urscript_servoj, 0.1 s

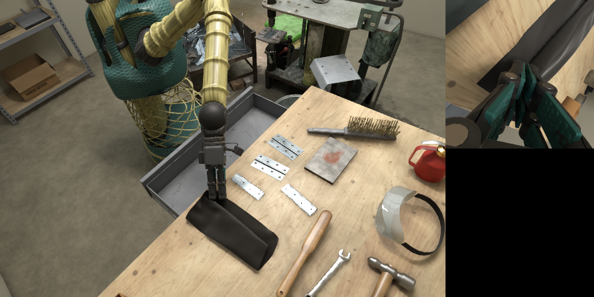R joints 132 20 -78 92 -126 21 -98, 377 -1048 936, -6 -71 -70, -6 -70 71, 2. Torso joints 408. Camera 469 -1481 1673, -7 63 -77, 99 -4 -13
servoj([2.3013, 0.3530, -1.3600, 1.5983, -2.1983, 0.3695, -1.7103])
rq_move(250)
set_torso([0.408])

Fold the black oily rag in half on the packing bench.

servoj([2.3027, 0.3501, -1.3623, 1.6005, -2.1992, 0.3720, -1.7104])
rq_move(227)
